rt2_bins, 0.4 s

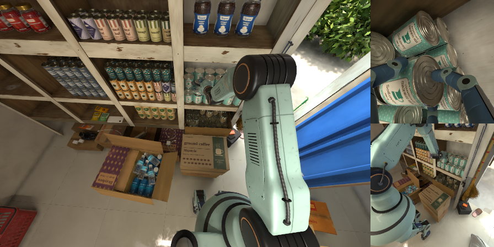R 725 142 508, 89 25 -38, 42 -78 46, 52, tips 0 -48 146, 6 4 145, -40 24 146. Base. Camera 41 213 1079, 52 2 -85, 4 -100 0

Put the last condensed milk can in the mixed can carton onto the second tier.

0 131 129 128 128 128 128 189 128 128 128 128 128 128 128 128 128 128 128 128
